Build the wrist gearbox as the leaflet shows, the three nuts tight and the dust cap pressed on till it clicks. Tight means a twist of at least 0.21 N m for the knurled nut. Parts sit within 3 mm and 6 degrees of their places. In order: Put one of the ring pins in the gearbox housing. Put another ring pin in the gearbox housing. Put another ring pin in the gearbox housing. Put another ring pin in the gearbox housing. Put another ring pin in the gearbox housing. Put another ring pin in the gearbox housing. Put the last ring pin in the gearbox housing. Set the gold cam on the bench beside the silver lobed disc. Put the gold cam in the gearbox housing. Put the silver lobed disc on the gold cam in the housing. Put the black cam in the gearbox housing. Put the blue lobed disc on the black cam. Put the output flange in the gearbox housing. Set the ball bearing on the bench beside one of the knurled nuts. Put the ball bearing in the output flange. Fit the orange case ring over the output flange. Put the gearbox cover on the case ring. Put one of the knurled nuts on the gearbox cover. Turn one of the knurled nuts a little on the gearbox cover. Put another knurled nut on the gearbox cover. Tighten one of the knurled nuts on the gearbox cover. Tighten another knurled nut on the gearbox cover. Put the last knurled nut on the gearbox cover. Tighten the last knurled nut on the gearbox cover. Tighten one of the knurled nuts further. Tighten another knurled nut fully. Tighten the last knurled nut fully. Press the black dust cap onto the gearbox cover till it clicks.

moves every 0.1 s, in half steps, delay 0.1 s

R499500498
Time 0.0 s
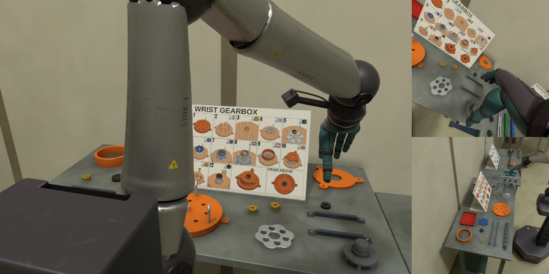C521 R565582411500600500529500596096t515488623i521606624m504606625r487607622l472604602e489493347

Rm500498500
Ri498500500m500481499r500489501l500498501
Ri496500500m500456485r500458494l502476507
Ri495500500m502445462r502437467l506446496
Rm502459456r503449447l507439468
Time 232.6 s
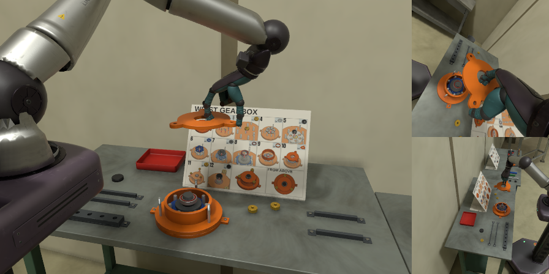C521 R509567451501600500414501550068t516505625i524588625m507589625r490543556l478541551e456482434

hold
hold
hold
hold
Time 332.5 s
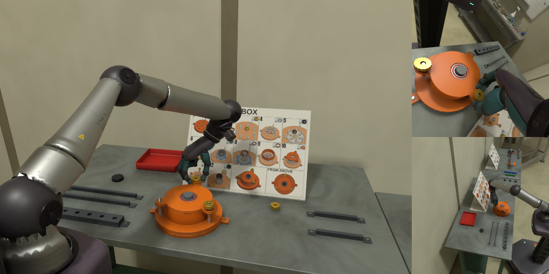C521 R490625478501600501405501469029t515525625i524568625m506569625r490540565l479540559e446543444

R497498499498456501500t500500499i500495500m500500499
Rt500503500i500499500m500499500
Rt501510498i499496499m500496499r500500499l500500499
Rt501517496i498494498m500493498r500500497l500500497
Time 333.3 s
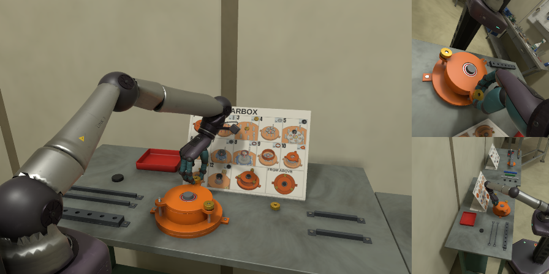C521 R490625478500600500420500439022t515528625i523564626m506565625r490540563l479539557e444547446

R498500496502586499500r500500497l500500498
R499500498502616499500i499493498r500500497l500500498
R499498498503636501500t503519494l500500498
R499498498501644502500t504520494i499493498m499492497r500501498l500501498
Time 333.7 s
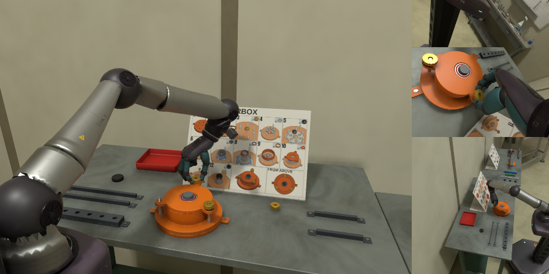C521 R490625478501600500403501474021t513528624i524563625m507565625r490540560l479540554e446543444

R499498498501646502500i499492498m499491497r500501498
R500498500500646500500l500501499
R500498500500646500500t505521494r500501499l500501499
R499498498502646499500
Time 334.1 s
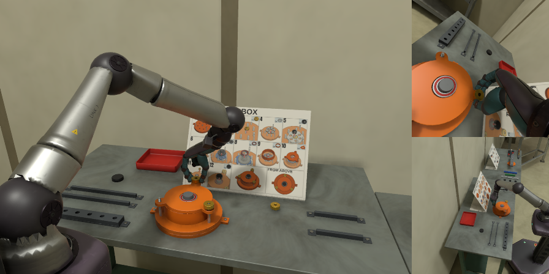C521 R490625478500600500416500554021t514528624i524564625m506565625r490540557l479541552e442533440

R499498498502646499500t504519495m500492497r499501499l500501499
R499498498502642499500t502515496i498494498m500494498e395454477
R499498498500622500500t501505499i499498499m500498499r500501500
R500498496499592498500t500499500i500501500m500501500r501499501l500499501
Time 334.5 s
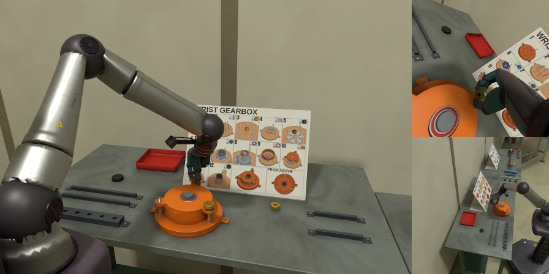C521 R490625478499600500493500600021t514528624i524564625m506565625r490541556l478542551e424522435

R501498497499536498500t501497500i501504500m500503500
R501500497501480497500t502496500i500504500m500504500
R501500497499424498500
R502500499500386500500i500502500m500501500r500500501l501500501
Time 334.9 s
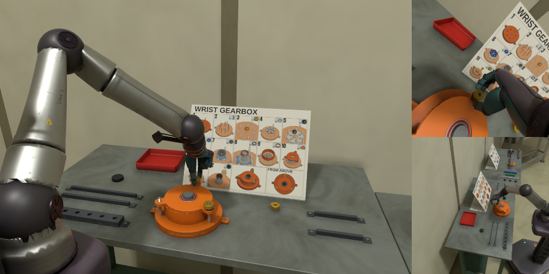C521 R489625478500600500515500599028t514525625i525567625m506568625r491540557l478541552e421521434

R501498497500366500500i500502500r499500504l501499504
R502498495501356502500r499499504l500499503
R501498493501354502500t500501500i499501500r499501505
R500498496499352503500m500501500r500500504l500500502
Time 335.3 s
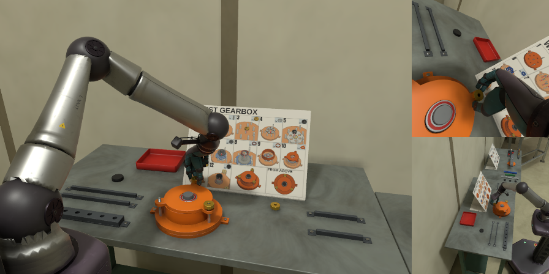C521 R490625478501600500440501580031t515523624i524570625m506569625r490540561l478540555e438529438

R500498496499352503500r500501503
R500500496499352503500r500500502
R500500496499354503500r500500502l500500502
R501500497498358501500t500505500i500496500m500495500l501499503
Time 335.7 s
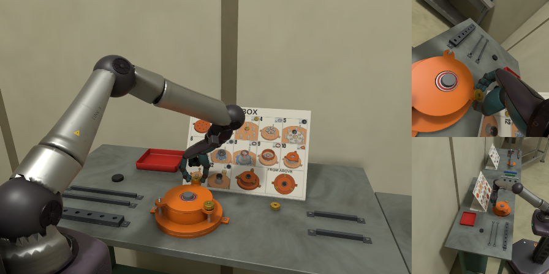C521 R490625478501600500402501519031t515524624i524570625m506570625r490541565l478540557e445537441

R499498498498378501500
R497498499498406501500t500505500i500496500m500495500
R497498499498462501500t500500499i500496500m500500499
R499498498500518500500i500496500m500501500
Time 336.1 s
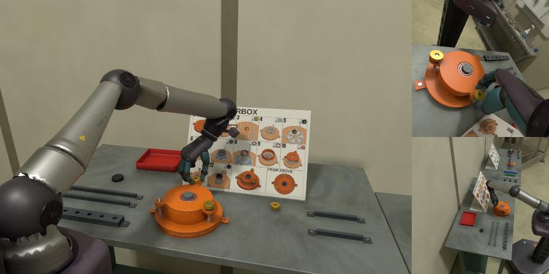C521 R490625478500600500413500450025t515526625i524566625m506566625r490540566l479539559e445546446

R499498498500574500500i500498500
R501498497500612500500t501509498m500496499r500500499l500500499
R501498497500634500500t502514497i499496498m500494498r500500497l500500497
R501498497501644502500t502513498
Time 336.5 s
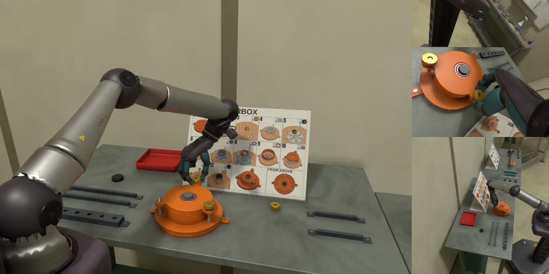C521 R490625478500600500401500484023t515527624i524565626m506566625r490540566l479539559e446541443

R499498498503646501500t502512497i499495498m500494498r500500497l501500497
R497498499503648501500t504514497i499494499m499493498r500500497l501501498
R499498498500648500500t505516496i499493498m499492497l501501498
R499498498500646500500t505518495i498492498m499491497r500500497l500500498
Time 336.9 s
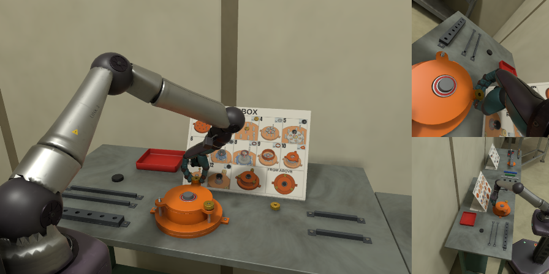C521 R490625478500600500415500553022t513528624i524565625m506565625r490540562l479539556e442533439

R499498498500646500500t505520494i498491497l500500498e402444478
R499498498502642499500t504515496i499493498m500494498
R498498496501624497500t500505499i500498499m500498499r500500501l500500501
R498498496501594497500t499499500i500501500m500502500
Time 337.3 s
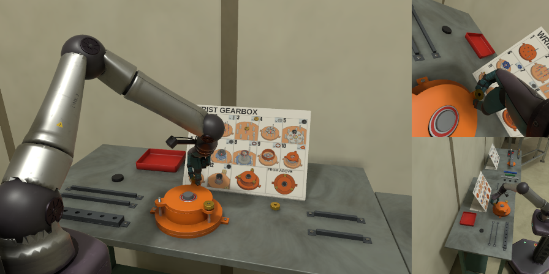C521 R490625478499600500483500599021t515528624i524564625m506564625r490540560l479540553e428523436

R500498496501536497500t500497500i500504500m500504500
R501498497499480498500t501497500
R502498499500424500500
R502500499500386500500i500501500r500500501l501500501
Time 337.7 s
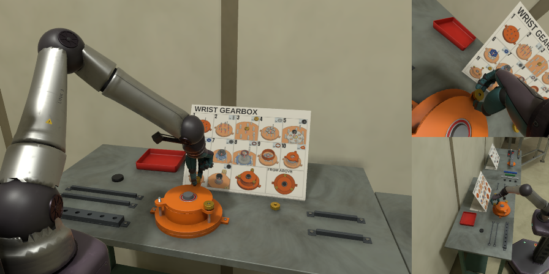C521 R489625478500600500515500599027t514525624i524567625m506568625r490540561l479540555e421521434

R501500497500366500500t501499500i500501500m500501500r500500502l500500502e595548525
R500498496500356500500
R500498496501354502500r500500502l500500502
R500498496499352503500r500500502
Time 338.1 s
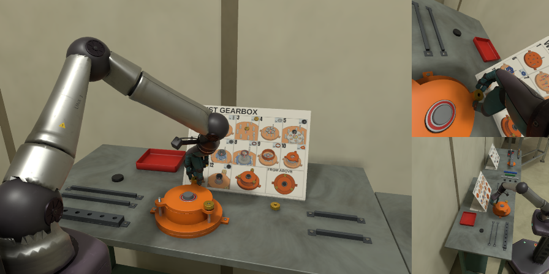C521 R490625478501600500449501586030t514524624i524569625m506569625r490540563l479540556e435527437

R502498495499352503500l500500502
R502500495499352503500r500500501
R500500496499354503500i499501500r500500501
R500500496498358501500t500505500i499496500m501496500r500500502l501500501
